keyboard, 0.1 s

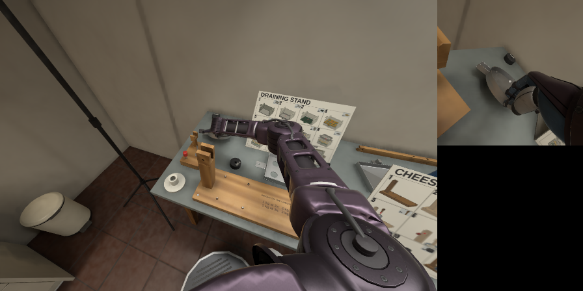R 0 559 567, 1 100 7, 11 -7 99, 0, tips 13 36 103, 20 45 105, 5 44 106, -8 34 48, -18 35 43. Base. Head -24 48. Camera 624, 0 74 67, 100 0 0

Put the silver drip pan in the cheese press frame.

> d2 r3 s2 q1
